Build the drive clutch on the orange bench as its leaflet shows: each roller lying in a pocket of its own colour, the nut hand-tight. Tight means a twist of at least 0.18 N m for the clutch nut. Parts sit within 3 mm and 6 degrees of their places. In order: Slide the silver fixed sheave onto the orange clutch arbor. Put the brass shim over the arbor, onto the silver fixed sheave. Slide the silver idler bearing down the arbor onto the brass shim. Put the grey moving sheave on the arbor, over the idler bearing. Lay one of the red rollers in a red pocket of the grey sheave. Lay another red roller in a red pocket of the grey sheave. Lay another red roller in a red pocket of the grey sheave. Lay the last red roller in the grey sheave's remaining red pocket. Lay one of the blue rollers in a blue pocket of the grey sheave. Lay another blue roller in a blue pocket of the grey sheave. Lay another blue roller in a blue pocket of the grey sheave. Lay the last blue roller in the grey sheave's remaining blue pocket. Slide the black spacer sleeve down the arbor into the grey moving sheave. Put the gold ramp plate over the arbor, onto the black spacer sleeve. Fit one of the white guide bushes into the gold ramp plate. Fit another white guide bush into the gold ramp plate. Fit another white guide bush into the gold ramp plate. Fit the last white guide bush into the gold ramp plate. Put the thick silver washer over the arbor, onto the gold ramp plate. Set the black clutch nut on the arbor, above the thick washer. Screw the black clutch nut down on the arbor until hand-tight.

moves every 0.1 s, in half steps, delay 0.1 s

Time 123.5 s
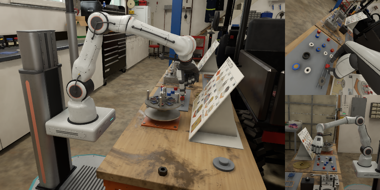C519 R553590529503600495526504597012t521543677i522590678m509562605r486557594l470556585e448502513

R499500498504494505500
hold
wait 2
R497498499
hold
R495498498
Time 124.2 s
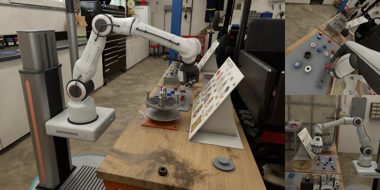C519 R553591529500600499520501598012t521543677i522590678m509562605r486557594l470556585e452504512

hold
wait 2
R497500499
R497506499502500499500
R497512499504500500500
R498514496504500500500
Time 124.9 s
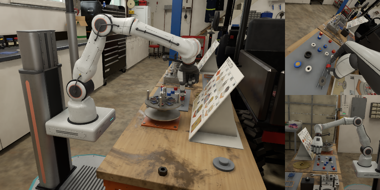C519 R553592529500600499521501598012t521543677i522590678m509562605r486557594l470556585e452504512

R498516496
R497514497504500498500
R497510499
R497506499502500499500
hold
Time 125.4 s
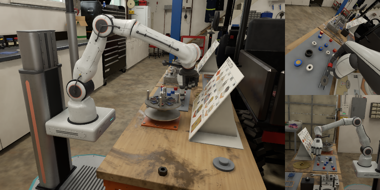C519 R553596528500600503521497598012t521543677i522590678m509562605r486557594l470556585e453505511

hold
hold
R497498499t500505500i500494500
hold
Ri500494500
Rt501504500i501494500
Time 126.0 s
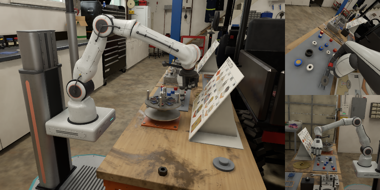C519 R553596528500600503521497598005t521547677i522585679m509562605r486557594l470556585e453505511

Rt501500500i500498500
Rt501505499i501494498m500500499r500500499l500500499
Rt501510497i502490496m500499495r500500496l500500496
Rt501513496i502488496l501501496
Rm500500495r500500496l501501496
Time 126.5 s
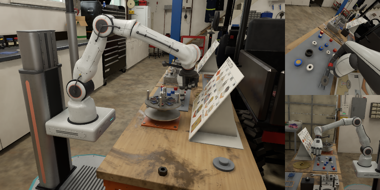C519 R553596528500600503521497598003t521547677i523582678m509562602r486557591l470556582e453505511

Rt501513496i502488496m500500495r500500496l501501497
Rr500500496l501501497
Rm500500496r500501496l500501497
Rm500500496r500501496l500501497
hold
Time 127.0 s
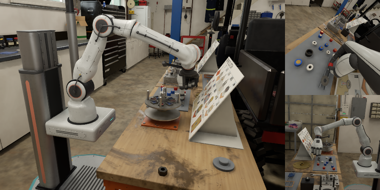C519 R553596528500600503521497598002t521548676i523582678m509562596r486557586l470558577e453505511

Rm500500496r499501496l500501497
hold
Rm500501497r499501497l500501497
R497488499m500501497r500502498
R497468499
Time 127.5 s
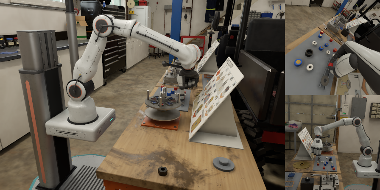C519 R553596528500600503521497598003t521548676i523582678m509563591r486559580l469559573e453505511

R493448490
R489434476
R484432461
R477438447
R472442436
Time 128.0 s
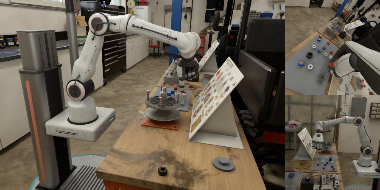C519 R550581522501600503521497598003t521548676i523582678m509563589r486560579l469559572e449503510

R473442431498502501500
R473442431
R472444434499502503500
R472452429
R471466423
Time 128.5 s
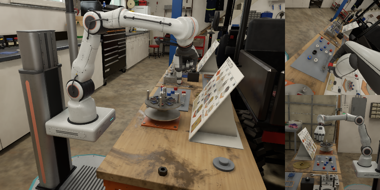C519 R543566504502600503522497597003t521548676i523582678m509563589r486560579l469559572e443501507

R471480419497500503500
R473490413
R473494409499502503500
R474498411499502503500
R473500413
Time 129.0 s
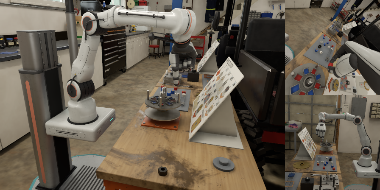C519 R536562481502600503523497597003t521548676i523582678m509563589r486560579l469559572e443502501

R474504415t502512497m500501500r499501500
R480518432
R486538460
R493548485
R498542496
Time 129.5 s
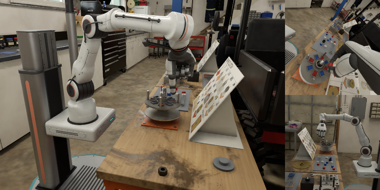C519 R531567465501600503523497597004t521548676i523582678m509564589r485560579l469559572e446505493

R497526499
hold
R498500501
hold
hold
hold
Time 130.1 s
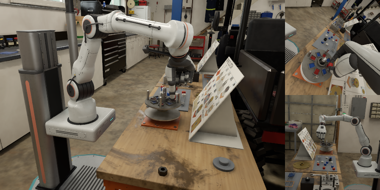C519 R531572464500600502523498597004t521548676i523582678m509564589r485560580l469559572e446505493

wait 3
R499498503498502501500
R499500503494504501500t503513496i501488496
R499500503492504502500
R499500503490502502500
R499502503
R499502503496502500500
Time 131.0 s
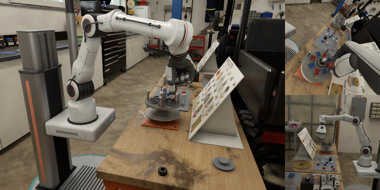C519 R531573464499600498526503597003t522548676i522582678m509564589r485560580l469559572e445504495

R498504501
R498504501
R497504499
R497504499
R498506501t501512497
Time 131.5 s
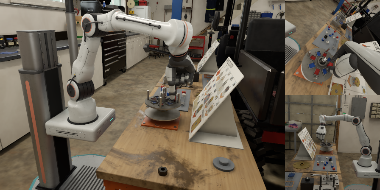C519 R531574465498600494526506596003t523549676i522582678m509564589r485560580l469559572e445504496

R498498501
hold
hold
hold
hold
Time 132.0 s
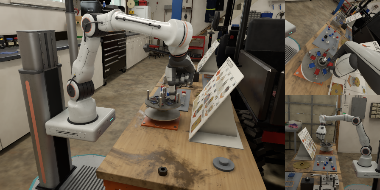C519 R531574465499600494526506596003t522549676i522583678m509564589r485560580l469559572e445504496

hold
R497498499502496499500
R497498499504494498500
R497500499504492498500
hold
R499502498500496500500t500512496
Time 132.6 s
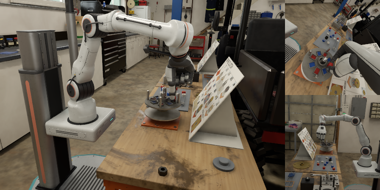C519 R531574464500600497522503597003t522549676i522583678m509564589r485560580l469559572e445504495

R499506498
R498506501
R498498501
hold
hold
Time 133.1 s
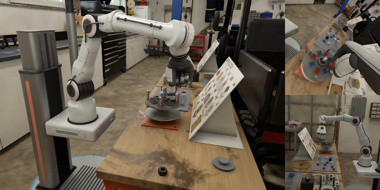C519 R531574464500600496521504598003t522549676i522583678m509564589r485561580l469559572e446505495

hold
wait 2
R498496501
hold
R497496499503502501500
R497496499504504500500
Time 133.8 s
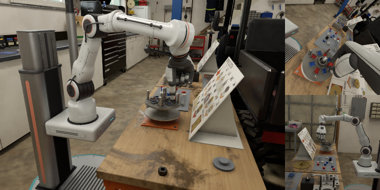C519 R531574464500600497521503598003t522549676i522583678m509564589r485561580l469559572e446505495

R497496499
hold
hold
hold
R498498501502500499500
R497498499505498497500
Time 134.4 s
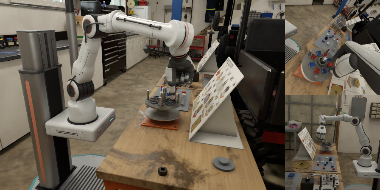C519 R531573464500600498523502597003t522549676i522583678m509564589r485561580l469559572e446505494

R497498497508498498500t499511497i502486496
R497500497508498498500
R497500499508498498500
R497498499506498499500
R498496501504498498500
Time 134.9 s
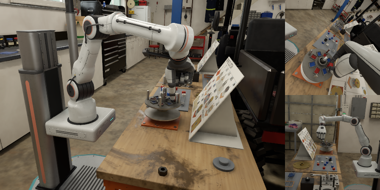C519 R531574464501600506521494598003t520548676i522582678m509564589r485561580l469559572e447506492

R498498501t502512497
R498498501500500500500
hold
hold
R496500502500504500500
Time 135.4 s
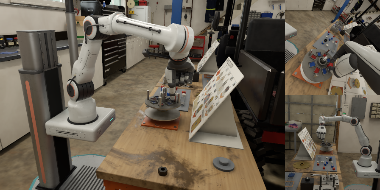C519 R531573464502600506520493598004t520548676i522582678m509564589r485561580l469559572e447506491

R496500502500508500500
R496500502
R496502502500504500500
R498504501
R498502501
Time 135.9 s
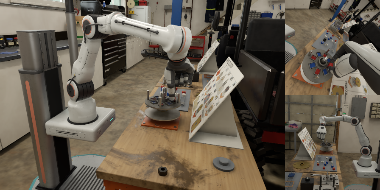C519 R530574464501600506525493597004t520548676i522582678m509564589r485561580l469559572e446506492

R498502501
R498506501
R498508501
R498498501
hold
hold
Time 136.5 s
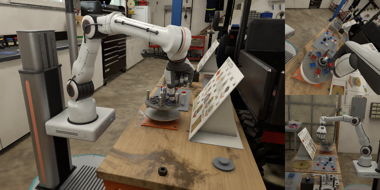C519 R530574464502600506525494597003t520548676i522582678m509564589r485561580l469559572e446505492

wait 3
Rt502507498i501492497
Rt500501500i500499500l500500501
Rt500499500i500501500l500500501
Rt500498500i500501500l501500500
Rt500498500i500501500l500500499
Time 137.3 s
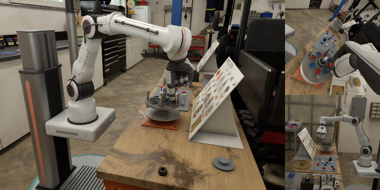C519 R530574464502600506525493597005t520548676i522584679m509564589r485561580l468559572e446506492

Rt500497500i500502500
Rt500496500i499503500
Rt500495500l501500500
hold
hold
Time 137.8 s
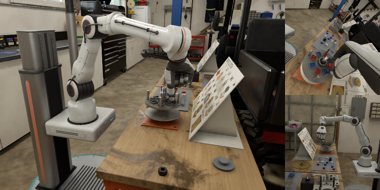C519 R530574464502600506525493597010t520544676i522587679m509564589r485561580l468559572e446506492

R498494501
R498480501
R498462501t501501500i500502499m500500503r500499502l501498503
R498444501t501503500i500501499m500498509r500499506l502496505
R498442501m500499506r501495507l501498505
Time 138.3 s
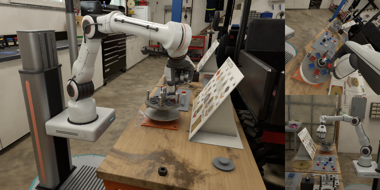C519 R530570464502600507525493597013t520542676i522587678m509564590r485560580l469559572e446505492

R498454501m500499509r500498508l500499504
R498476501m499501506r500500505l500499507
R498490501m499502505r500501505
Rm500500503l501500505
R498498501m500500503r500500503
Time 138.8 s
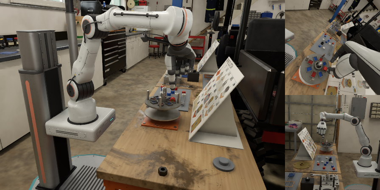C519 R530561464502600506525493597010t521545676i522589678m509563601r486558590l469555582e446505492

Rr500499502
R500498509t500497500i499502500m500499502
R503498525502506504500
R507496548505512506500m500499501
R511496572509518509500
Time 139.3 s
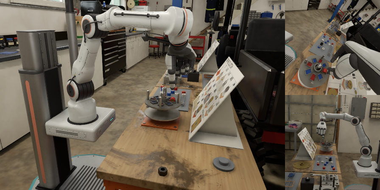C519 R531560468500600508528493596013t521542676i522590678m509562605r486557594l470556584e446505493

R512496587510522511500i500501500
R513494591510524513500
R515494590510524513500
R517498589510524511500
R520506590510524511500
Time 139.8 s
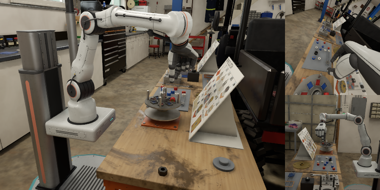C519 R535560492489598517548490587013t521542676i522590678m509562605r486557594l470556584e441501501

R526516585511524510500
R531526581511524510500
R533530580511524510500
R532532578510524508500
R532534578509524509500
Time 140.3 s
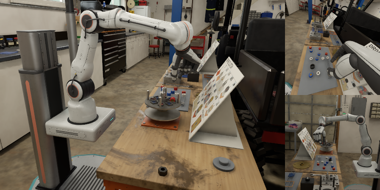C519 R542565513482594528565490575013t521542676i522590678m509562605r486557594l470556584e440500507

R533534575510524511500
R534536579511526510500
R533536580510526508500
R530532579509526509500
R532532578510526511500
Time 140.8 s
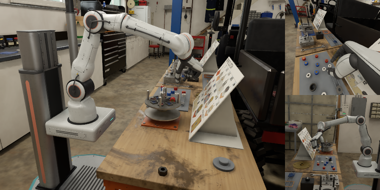C519 R552575538478588541582495556013t521542676i522590678m509562605r486557594l470556584e443500511

R533534577511524510500
R529540568510522507500
R518548544506516504500
R508550523503510501500
R502544508
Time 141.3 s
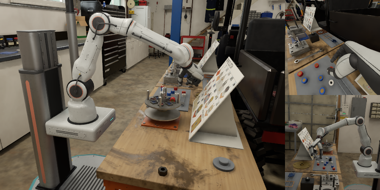C519 R559586556477583551591500541013t521542676i522590678m509562605r486557594l470556584e448502515

R498530501
R497514499
hold
hold
hold
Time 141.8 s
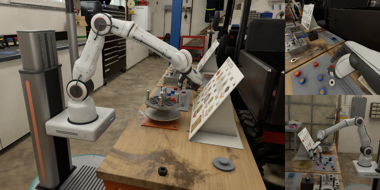C519 R560592556479583552592499540013t521542676i522590678m509562605r486557594l470556584e449503515

hold
R499502498
R499506498
R499510498
R499514498
R499516498
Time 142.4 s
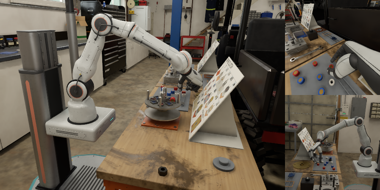C519 R560594556479583552592499540013t521542676i522590678m509562605r486557594l470556584e450503515

R499516498
R499510498
R499506498
hold
hold
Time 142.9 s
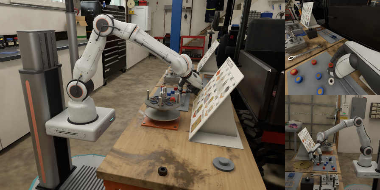C519 R560598556479583552592499540013t521542676i522590678m509562605r486557594l470556584e452504514

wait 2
Rt500502500i500498500
R497498499t500504500i500496500
hold
Rt500503500i500496500
Rt500499500i499500500
Rt501503499i501496499m500500499r500500499
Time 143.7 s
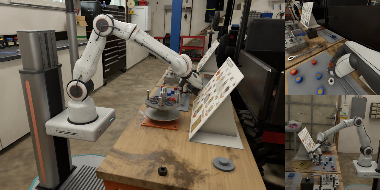C519 R560598556479583552592499540008t521545676i522587678m509562605r486557594l470556584e452504514

Rt501508498i501491497m500500496r500500496l500500496
Rt501512497i502488496m500499495l501501496
Ri502490497m500500495r500500496
Rm500500495r500500496l501501497
Rm500500496r500500496l501501497
Ri501490497m500500496r500501496l500501497
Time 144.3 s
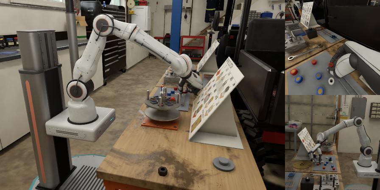C519 R560598556479583552592499540006t521546676i523585677m509562599r486557589l470557580e452504514

Rm500500496r500501496l500501497
hold
Rt501511497m500500496r500501496l500501497
Rm500500496l500501497
hold
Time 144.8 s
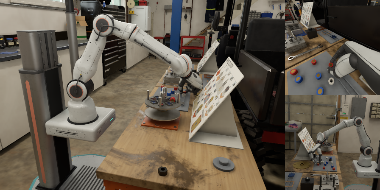C519 R560598556479583552592499540006t521546676i523585677m509562593r486558583l470558575e452504514

R497486499m500501497r499502498
R497468499
R497458497496502500500
R495460494486504498500m500501500r500502499l500500499
R493472490475508498500
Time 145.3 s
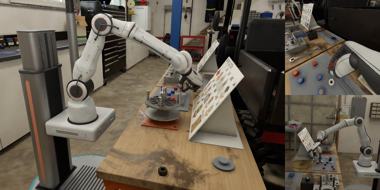C519 R560593556479584551592499539007t521546676i522585677m510563589r486560580l469559573e449503515

R492484488469510499500
R492494488466510498500
R492496488465508496500
R492496488465508496500
R492494488463510497500
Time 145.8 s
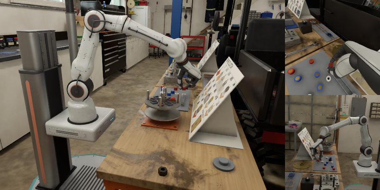C519 R559590552483594531595507531007t521546676i522585677m510564589r486561579l469559572e440499518

R493496490463510497500
R495496489463508497500
R494498487463508497500
R492498488463510497500
R492498488463510497500
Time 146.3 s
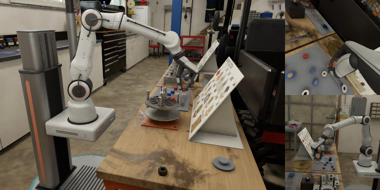C519 R558590547487599498598513518007t521546676i522585677m510564589r486561579l469559572e435498521

R495498489464510499500
R495500489464510499500
R494502487464510499500
R494502487462510498500
R494502487464508499500
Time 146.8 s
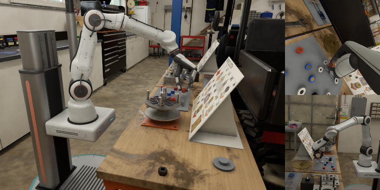C519 R556590543488594468599514503007t521546676i522585677m510564589r486561579l469559572e437499525

R494502487464508499500
R493504485464510499500
R494506487462510500500
R495506485462510500500
R495506485464510499500
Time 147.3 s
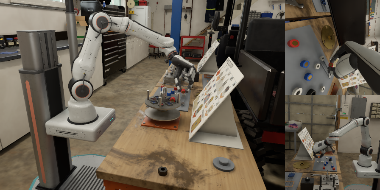C519 R555590538485580441599511490007t521546676i522585677m510564589r486561579l469559572e443502532

R495504485464510499500
R494510487466510498500
R495516489471508500500
R494524492480506500500
R496530495
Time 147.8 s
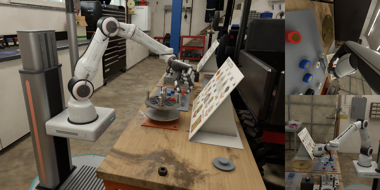C519 R554591534481560422598504479007t521546676i522585677m510564589r486561579l469559572e452507539

R497524497496500502500
hold
hold
hold
R499498498
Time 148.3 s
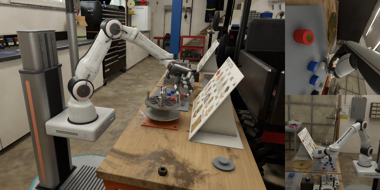C519 R554596533480556420597503478007t521546676i522585677m510564589r486561579l469559572e455509542

hold
R498498496
R498498496
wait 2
R499500498
R499504498
R499506498
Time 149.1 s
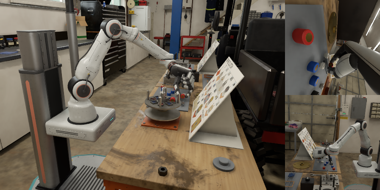C519 R554596533480556420597504478007t521546676i522585677m510564589r486561579l469559572e455509541

R499506498
R499506498
R499508498
R497508499
R497506499
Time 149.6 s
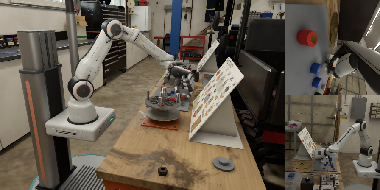C519 R555599533480556420597504478007t521546676i522585677m510564589r486561579l469559572e456510542

R499498498
R499496498
hold
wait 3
Rt502508498i501493498
Rt500503499i500498499
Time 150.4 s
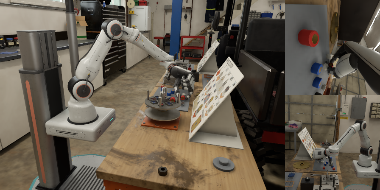C519 R555599533480556420597504478007t521546676i522585677m510564589r486561579l469559572e456510542

Rt500499500i500501500
Rt500499500i500501500
R497496497t500499500i500501500
R497482497
R499466498
